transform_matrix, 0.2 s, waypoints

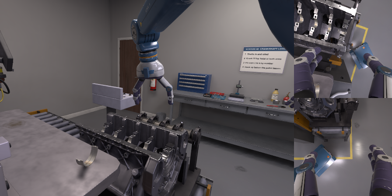R 538 -233 568, 32 30 -90, 73 -68 3, 126, tips 0 -75 146, 12 74 147, -12 74 147. L 577 406 599, 19 -22 -96, -53 -84 9, 108, tips 0 62 146, 12 -63 147, -12 -63 147. Camera 62 550 730, 95 -22 -23, -21 -98 5
right matrix: 0.604 0.731 0.318 0.538 0.666 -0.682 0.302 -0.233 0.437 0.029 -0.899 0.568; gripper: 0.126; thumb: 0.000 -0.075 0.146; index: 0.012 0.074 0.147; middle: -0.012 0.074 0.147
left matrix: 0.827 -0.531 0.187 0.577 -0.492 -0.843 -0.218 0.406 0.273 0.088 -0.958 0.599; gripper: 0.108; thumb: 0.000 0.062 0.146; index: 0.012 -0.063 0.147; middle: -0.012 -0.063 0.147

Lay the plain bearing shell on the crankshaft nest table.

right matrix: 0.606 0.729 0.318 0.538 0.664 -0.684 0.301 -0.234 0.437 0.029 -0.899 0.568
left matrix: 0.765 -0.598 0.239 0.615 -0.542 -0.798 -0.263 0.388 0.348 0.072 -0.935 0.509; gripper: 0.093; thumb: 0.000 0.057 0.146; index: 0.012 -0.057 0.147; middle: -0.012 -0.057 0.147
